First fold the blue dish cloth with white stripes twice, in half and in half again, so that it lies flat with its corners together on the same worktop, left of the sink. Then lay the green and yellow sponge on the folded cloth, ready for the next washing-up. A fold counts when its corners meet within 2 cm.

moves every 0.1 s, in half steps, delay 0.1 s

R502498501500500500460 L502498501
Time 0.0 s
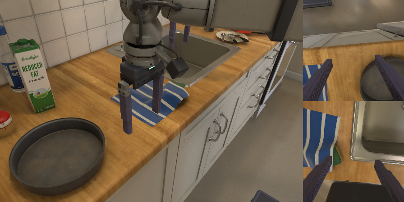C537 R524584451500600500565500576080e548521441 L494584343500600500435500424080e519521338

R498498499502494501460 L501498507500506500500
R494498499504486505460 L501498519500514500500
R489498499507478508500 L498498531500524500500
R486496497508470509500 L497498542500532500500
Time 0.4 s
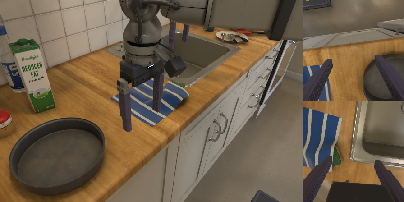C537 R523584451497600502559500581074e548521440 L494584346500600500428500430080e518521341

R483496497511466509460 L494498547500536500500
R483494497513464510463 L493498549500538500500
R483494497513464510500 L493498549500538500500
R483494497514464508500 L497498551500538500500
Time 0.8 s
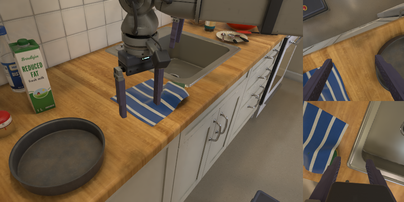C537 R519583450490599509537496593038e549521435 L492584355500600500413500451080e516521349

R483492497515464506500 L498498549502538501500
R483492497515466506500 L496498548502538501500
R483490497515466506500 L496498548500538500500
R483490497517466507500 L496498548500538500500
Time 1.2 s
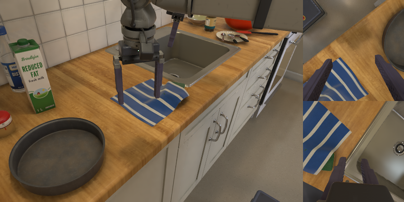C537 R516582449483597516514487598028e550521431 L491584365500600500403500476080e515521357

R483488497518464505500 L498498549500538500500
R483488497518466505500 L498498549502538501500
R483488497519466504500 L496498548500538500500
R483488497519466504500 L495498550500536500500
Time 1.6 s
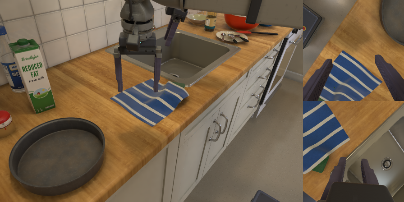C537 R512580449475594522491475596028e552521427 L490584375500600500400500503080e513521366

R483486497520466502500 L495498550500536500500
R484484496520468502500 L495498550502538501500
R482484495520468502500 L494496547502538501500
R481482496521468503500 L496496548500538500500
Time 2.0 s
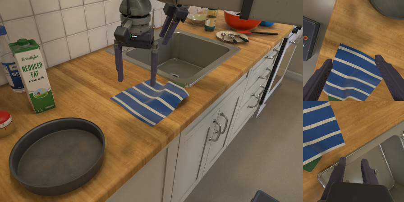C537 R508578448468590528470462588028e552521423 L488584385500600500404500528080e511521374

R482482499522468501500 L495498550500538500500
R483482497523468499500 L495498550500538500500
R483482497523470499500 L493498549500538500500
R483480497523470499500 L494498547500538500500
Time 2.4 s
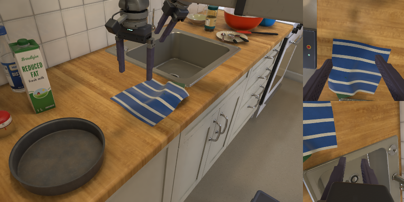C537 R504575447462586533454451574028e553521420 L487584394500600500413500550080e510521381

R486480497522472498500 L496498544500534500500
R488484498519478499500 L498498536502528501500
R492488498513486501500 L498498524502518501500
R497492498 L500498512500508500500
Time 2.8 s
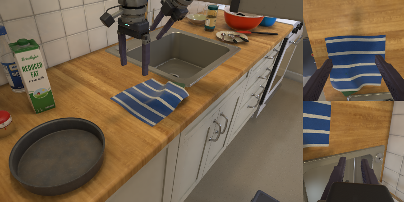C537 R501572447456581538442442557028e553521417 L486584402500600500427500568080e508521389

L501496503500502500500
R501498498500500500500 L503496499
R502498501
hold
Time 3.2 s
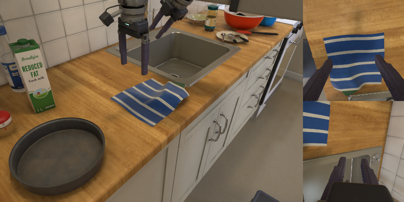C537 R501572447455581538441441555028e553521416 L486584402500600500428500569080e508521390

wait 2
R503502499 L502502501
R503512499e500514500 L502512501e500514500
R503526499e500528500 L503526499e500528500
R502540501e499540502 L503540499e500540500
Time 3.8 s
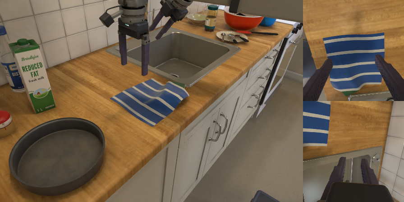C537 R501574447455581538441441555028e553524416 L486586402500600500428500569080e508524390

R502552501e496548503 L501552498e500548500
R500560500e492548507 L500560500e499548502
R501556498e494548503 L502558501e499548502
R503556499e496548503 L502558501e500548500
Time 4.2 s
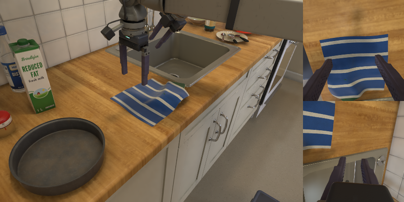C537 R501582447456582538441442556028e553531417 L486594402500600500428500569080e507531390

R504554500e499548502 L502560501e500548500
R502552501e499548502 L503556499e500548500
R502552501e499548502 L503556499e500548500
R502554501e497548501 L503558499e500548500
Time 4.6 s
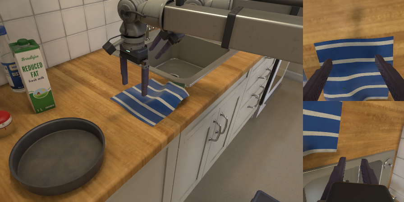C537 R501594447456582538440443556028e553544417 L486605402500600500428500569080e508544390

R503552499e499548502 L500558500e499548502
R500552500e500548500 L502556501e499548502
R501546498e501548498 L502552501e500548500
R502536501e505544496 L502540501e500544500
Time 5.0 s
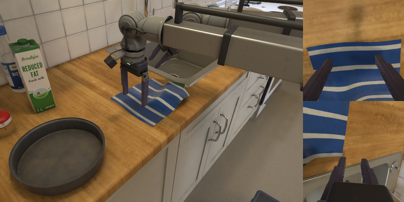C537 R501603447456582538440443556028e553551417 L486614402500600500428500569080e507551390

R503520499e505526496 L500524500e500526500
hold
L503496499
hold
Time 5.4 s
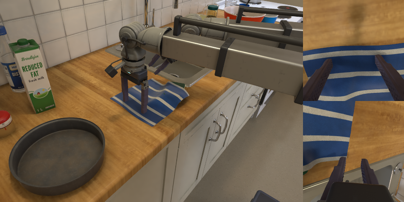C537 R501608447455581539441441555028e553557416 L485620402500600500428500569080e507557390

hold
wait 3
R502500501 L502500501
R502502501 L502502501
R502504501 L500504500
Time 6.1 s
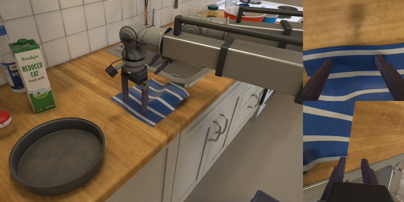C537 R501608447455581539441441555028e553558416 L486620402500600500428500569080e508558390

R503504499 L501504498
R503506499 L501506498
R503506499 L503506499
R500508500 L502508501
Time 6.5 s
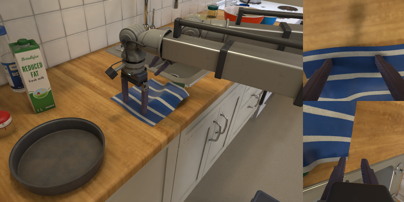C537 R501610447455581539441441555028e554559416 L486622402500600500428500569080e507559390

R500508500 L502508501
R500508500 L502508501
R502498501e500500500 L502498501e500500500
hold
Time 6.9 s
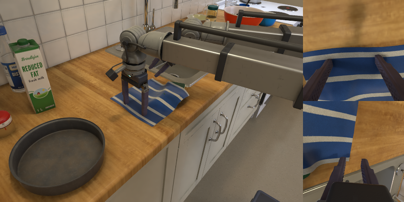C537 R501611446455581539441441555028e553560416 L486623402500600500428500569080e507560390

hold
hold
R500498500
L500498500
R497498494 L496498495
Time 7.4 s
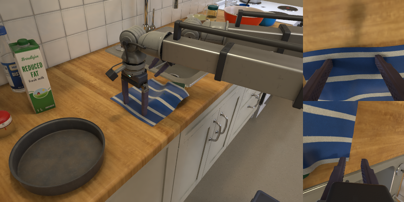C537 R501611447455581539441441555028e553560416 L486623402500600500428500569080e507560390

R490498485 L486498488
R482498474 L475498479500498500500
R477498467 L467498472
R477498464 L464498470
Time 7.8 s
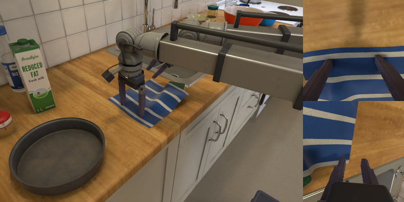C537 R498611442455581539441441555028e551560413 L482623399500600500427500569080e504560387

R476498461 L464498470500498500500
R477498459501498498500 L464498470
R477498459 L463498468
R477498459 L463498468499498502500
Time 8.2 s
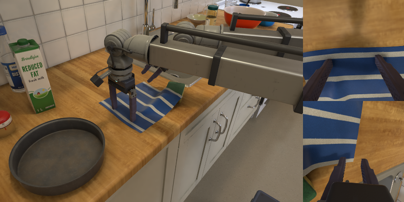C537 R493611434455581539440441554028e546560406 L475623393500600501427500568080e497560382

R476498461 L463498468
R476500461 L463498468
R476500461 L463498468500498500500
R479498468 L468498471
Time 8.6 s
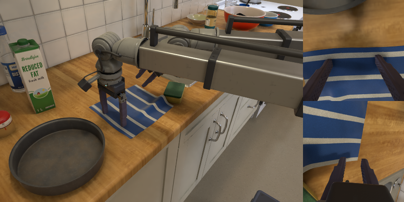C537 R489611427456581539440441555028e542560401 L469623388500600500426500568080e493560379

R483498472500498500500 L472498477
R490498485 L483498486
L491498492
hold
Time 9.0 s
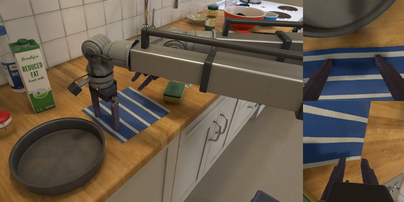C537 R486611422455581538440441554028e539560396 L464623384500600501426500567080e487560375

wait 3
R500496500 L498496499
R501490498e498490499 L498488499e500490500
R503480499e500482500 L498480499e500482500
R503476499e500480500 L503476499e500480500
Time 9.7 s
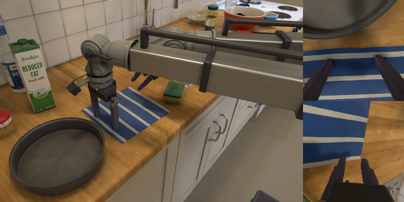C537 R486610422456581538440441554028e539558396 L464622384500600500426500567080e487558375

hold
R502494501
hold
hold
